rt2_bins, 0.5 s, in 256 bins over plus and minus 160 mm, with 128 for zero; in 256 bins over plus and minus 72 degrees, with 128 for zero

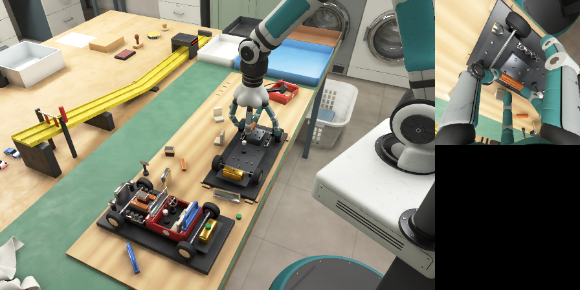R 486 86 94, 1 0 -100, -9 100 0, 42, tips 0 -30 146, 89 -29 145, 19 28 146, -14 19 143, -100 -32 140. Base. Camera -86 715 730, 57 -50 -65, -66 -75 0

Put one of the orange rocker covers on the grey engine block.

0 127 128 118 129 128 127 212 128 127 129 128 128 128 129 129 129 128 129 128 128 128 128 128 128 128
